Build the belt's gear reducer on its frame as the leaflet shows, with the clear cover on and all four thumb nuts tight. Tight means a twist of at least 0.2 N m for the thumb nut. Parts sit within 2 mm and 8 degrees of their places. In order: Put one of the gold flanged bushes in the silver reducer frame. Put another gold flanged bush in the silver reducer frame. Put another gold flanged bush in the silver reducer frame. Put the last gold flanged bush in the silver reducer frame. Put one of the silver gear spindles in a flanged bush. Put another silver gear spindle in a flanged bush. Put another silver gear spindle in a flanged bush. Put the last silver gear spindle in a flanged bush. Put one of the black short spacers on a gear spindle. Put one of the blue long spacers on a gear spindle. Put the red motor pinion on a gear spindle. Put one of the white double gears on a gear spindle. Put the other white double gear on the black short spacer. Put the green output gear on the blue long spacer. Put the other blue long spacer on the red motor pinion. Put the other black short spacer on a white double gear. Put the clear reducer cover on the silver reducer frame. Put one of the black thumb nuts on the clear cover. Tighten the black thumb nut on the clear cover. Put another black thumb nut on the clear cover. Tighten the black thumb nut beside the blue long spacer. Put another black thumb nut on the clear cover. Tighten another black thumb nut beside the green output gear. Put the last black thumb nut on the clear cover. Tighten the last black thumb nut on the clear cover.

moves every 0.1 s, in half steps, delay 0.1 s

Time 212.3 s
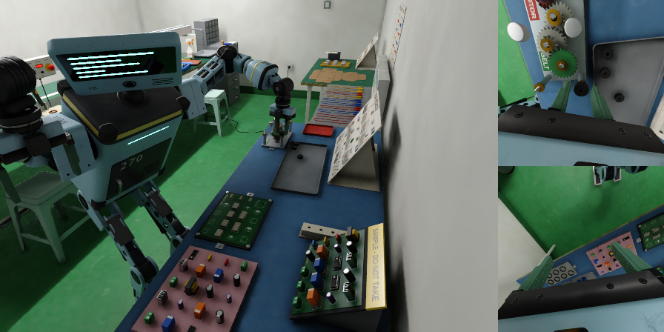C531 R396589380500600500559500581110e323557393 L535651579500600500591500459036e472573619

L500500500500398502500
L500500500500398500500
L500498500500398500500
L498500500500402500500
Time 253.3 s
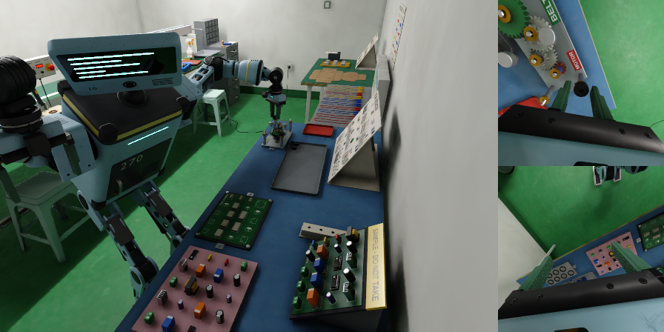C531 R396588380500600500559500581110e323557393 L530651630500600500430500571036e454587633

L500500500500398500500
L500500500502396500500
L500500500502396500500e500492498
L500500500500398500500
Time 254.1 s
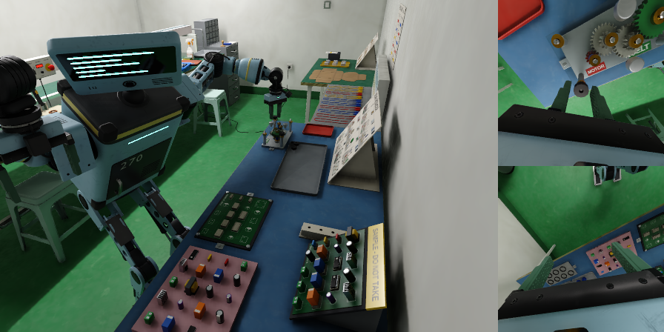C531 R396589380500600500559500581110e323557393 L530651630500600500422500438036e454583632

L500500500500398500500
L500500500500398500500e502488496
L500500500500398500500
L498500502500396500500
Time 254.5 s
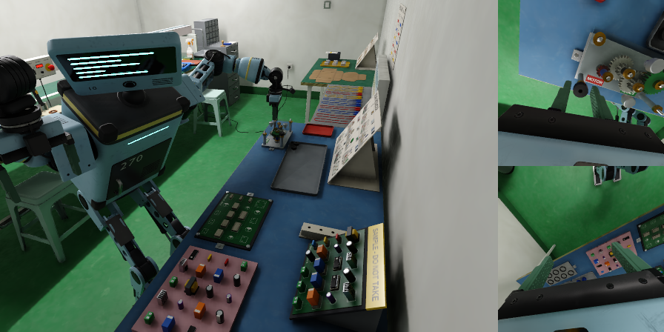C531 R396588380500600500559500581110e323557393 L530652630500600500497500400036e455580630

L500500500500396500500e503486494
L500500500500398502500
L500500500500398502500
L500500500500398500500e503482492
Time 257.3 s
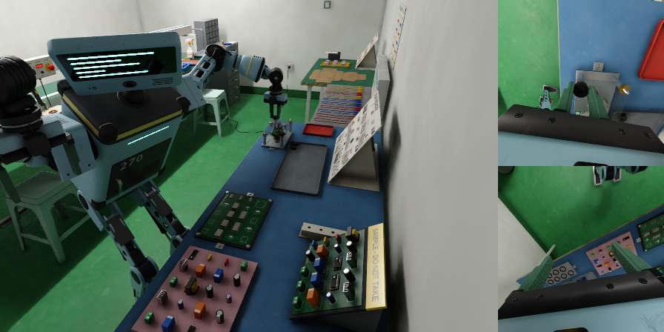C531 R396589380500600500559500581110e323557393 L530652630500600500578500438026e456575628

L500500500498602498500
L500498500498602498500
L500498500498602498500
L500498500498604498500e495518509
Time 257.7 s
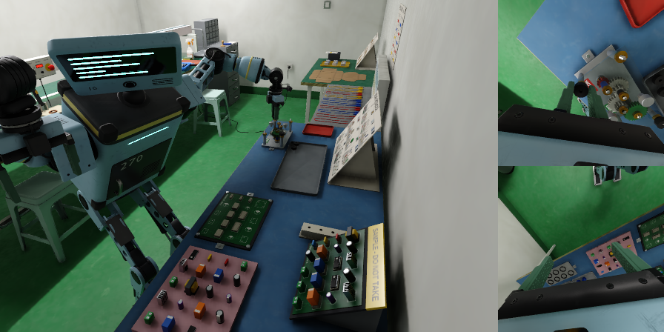C531 R396589380500600500559500581110e323557393 L530652630500600500512500401026e455579630

L500498500498604500500
L500498500498602500500
L500498500498602500500e495516507
L500498500498602500500
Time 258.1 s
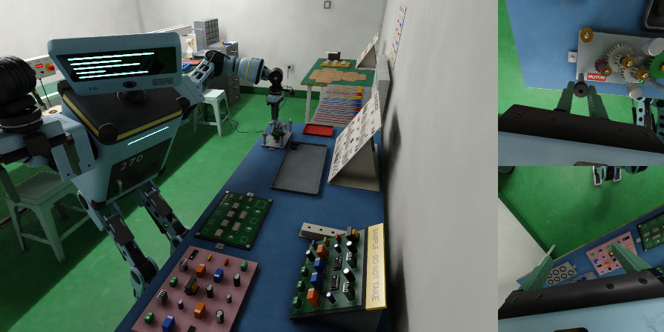C531 R396589380500600500559500581110e323557393 L530652630500600501439501421026e454582631

L500498500498602500500
L500498500498604500500
L500498500498604500500e499516506
L500498500498602500500
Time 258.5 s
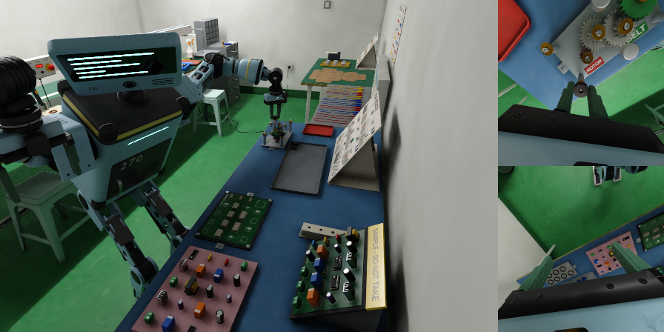C531 R396588380500600500559500581110e323557393 L530652630500600501401500487026e454585632

L500498500498602500500
L500498500500604500500
L500498500500604500500e500516504
L500498500500602500500
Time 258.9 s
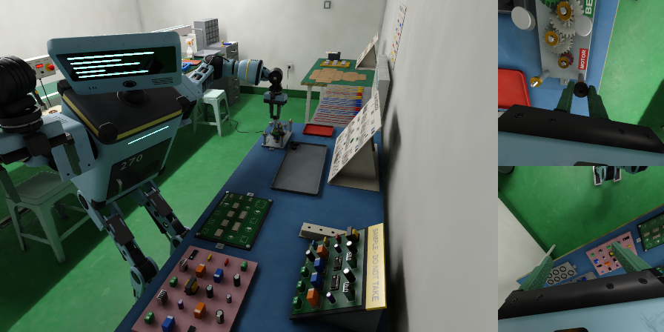C531 R396589380500600500559500581110e323557393 L530652630500600500421500561026e453587633

L500498500500598500500
L500498500500574500500
L502498500500544500500
L502498500500520500500
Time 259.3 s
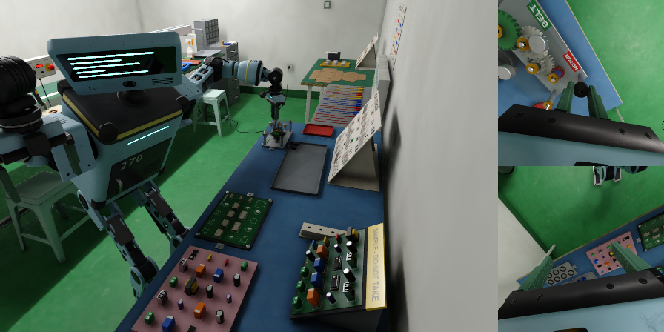C531 R396589380500600500559500581110e323557393 L530652630500600500464500593026e453588633

hold
hold
L500498500500486500514
L500498500500468500510
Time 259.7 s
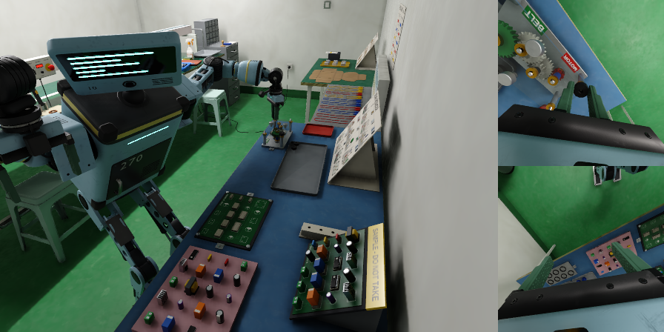C531 R396589380500600500559500581110e323557393 L530652630500600500463500593028e453588633

L500498500500438502500e502502500
L500500500500410502500
L500502500500400500500
L500500500500398500500
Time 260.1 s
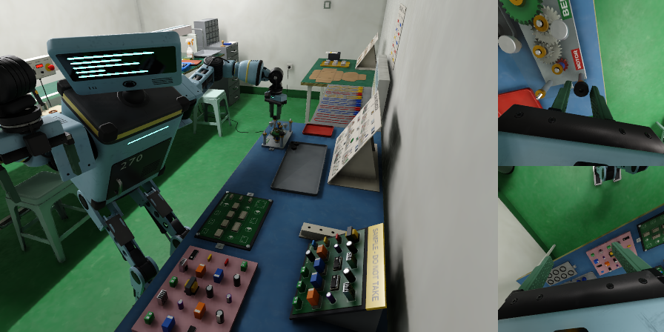C531 R396589380500600500559500581110e323557393 L530652630500600500417500556036e454587633

L500500500500398500500e502494498
L500500500500398500500
L500500500500396500500
L500500500500396500500
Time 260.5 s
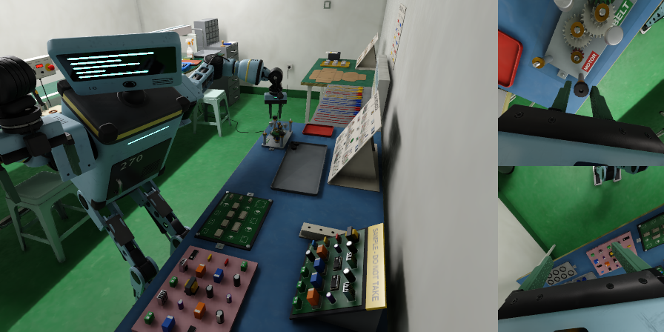C531 R396589380500600500559500581110e323557393 L530652630500600500402500482036e454585632

L500500500500398502500e502490496
L500500500500398500500
L500500498500398500500e502492498
L500500500500398500500
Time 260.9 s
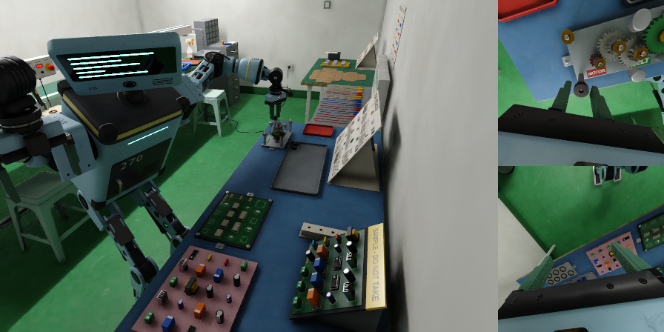C531 R396589380500600500559500581110e323557393 L530652630500600500435500424036e454583632

L500500500500396500500
L500500500500396502500
L500500500500398502500e503488494
L500500500502398500500
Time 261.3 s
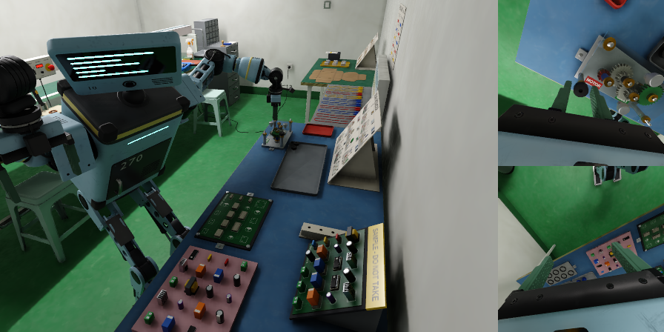C531 R396589380500600500559500581110e323557393 L530652630500600500517500401036e455579630

L500500500502398500500e501486494
L498500500500398500500
L500500500500396500500
L500500500500396502500e505486491
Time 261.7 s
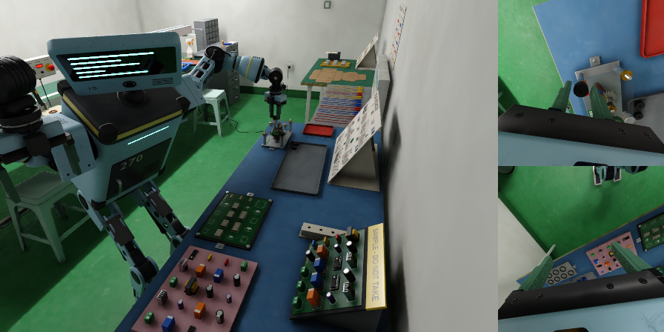C531 R396589380500600500559500581110e323557393 L530652630500600500582500442036e456575628

L500500500500398500500
L500500500500398500500
L500500500500398500500
L500500500500396500500e507482489
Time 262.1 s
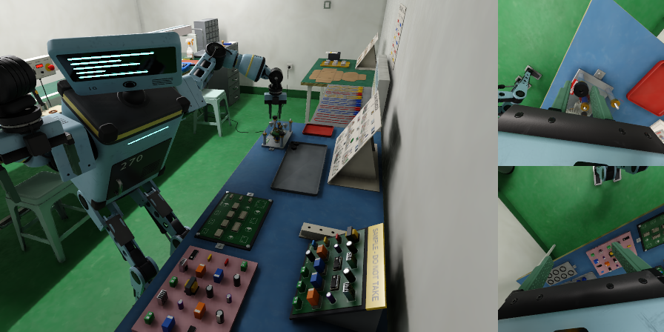C531 R396589380500600500559500581110e323557393 L530652630500600500599500516036e457571626

L500500500500396502500
L500500500500398502500
L500500500500398500500
L498500500500402500500e508480485
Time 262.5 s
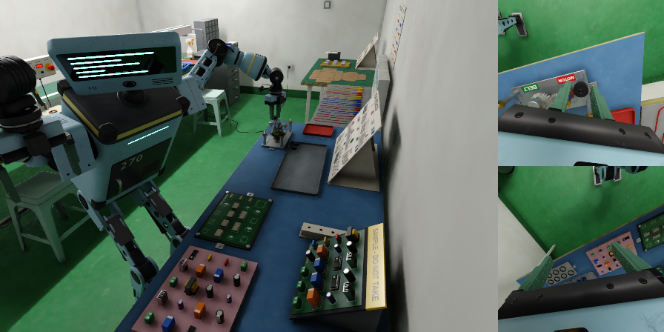C531 R396589380500600500559500581110e323557393 L530652630500600500559500581036e460566622

L498500500500428500500
L500500502500460500483
L500500500500494500500
L500500500500524500500
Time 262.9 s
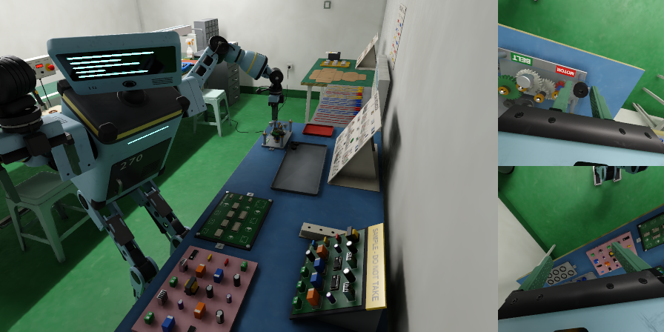C531 R396589380500600500559500581110e323557393 L530652630500600500529500596026e461564621

L500500500500560500500
L500500500500588500500e488524519
L500500500500602500500
L500500500500604500490
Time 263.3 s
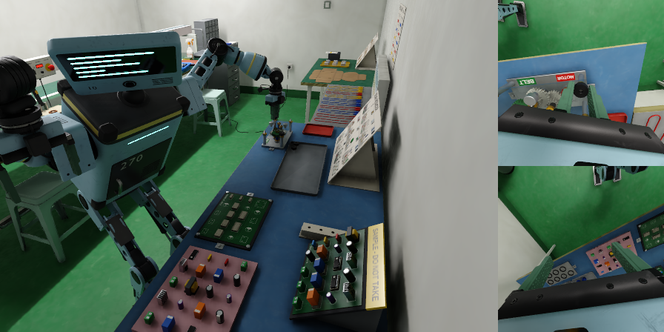C531 R396589380500600500559500581110e323557393 L530652630500600500577500564026e459568624

L500500500500602500500
L500500498498602500500e488526517
L500500498498602500500
L500500498498602498500
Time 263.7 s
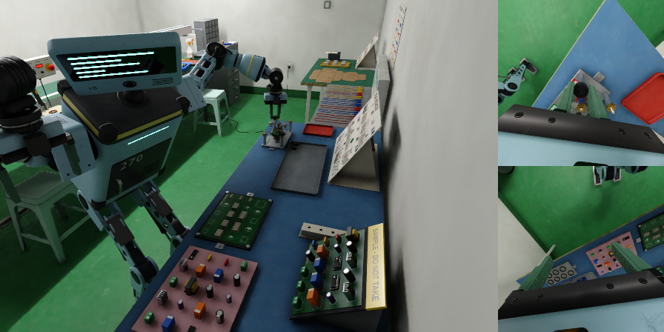C531 R396589380500600500559500581110e323557393 L530652630500600500600500492026e457573627

L500500498498604498500
L500500498498604500500
L500498498498602498500e493524513
L500498498498602498500
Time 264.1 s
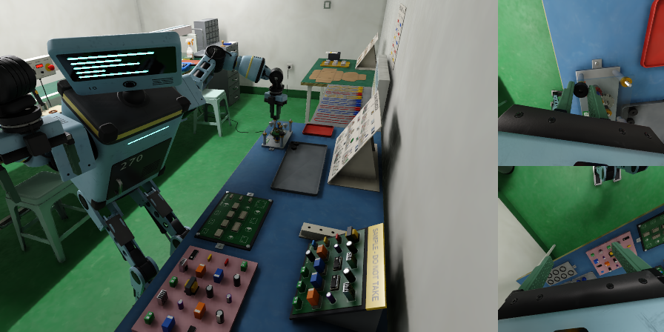C531 R396589380500600500559500581110e323557393 L530652630500600500565501424025e456577629

L500498498498604498500
L500498500498604500500
L500498500498602500500
L498498500498602498500e493518509
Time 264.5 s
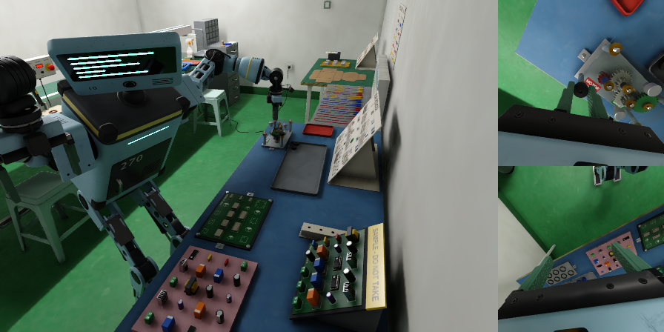C531 R396589380500600500559500581110e323557393 L530652630500600501492501400025e455580630

L498498500498602498500
L500498500498602500500
L500498500498604500500
L500498500498604500500e499516506
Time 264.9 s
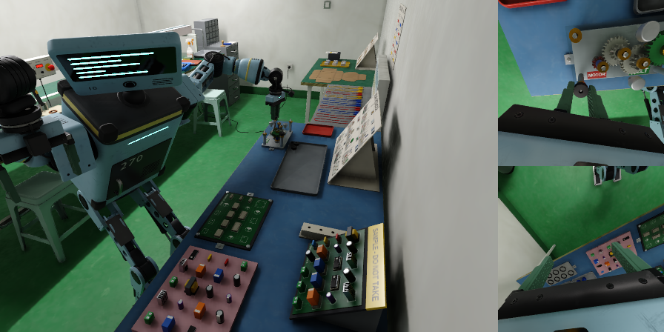C531 R396589380500600500559500581110e323557393 L530652630500600500424500435025e454583632

L500498500500602500500
L500498500500602500500
L500498502500602500500
L500498502500602500500e498516504
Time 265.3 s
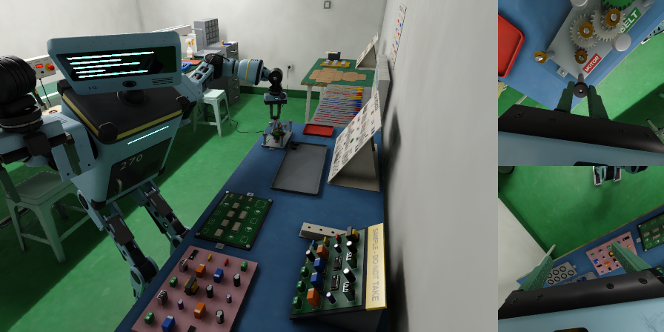C531 R396589380500600500559500581110e323557393 L530652630500600500400500506025e454585633

L500498502500604500500
L500498502500604500500
L502498500500602500500
L502498500500598500500e500510502
